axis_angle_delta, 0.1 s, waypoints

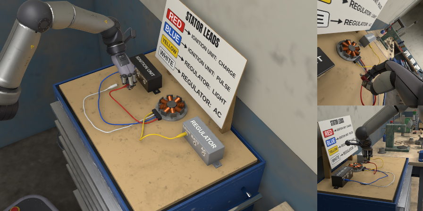R 472 -280 96, 0 1 -100, -28 -96 -1, 6, tips 14 31 103, 19 49 105, 5 49 104, -8 36 47. Base. Camera -227 -1091 1067, 51 49 -71, 69 -72 0

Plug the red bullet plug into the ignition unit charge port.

position: 1.5 2.8 -2.0; rotation: 0.80 -0.43 0.41 0.1; gripper: 0.0; thumb: 0.2 1.9 -0.8; index: -0.1 -1.0 -0.5; middle: 0.0 -0.8 -0.4; ring: 0.0 -0.1 0.1
base: 0.0 0.0 0.0
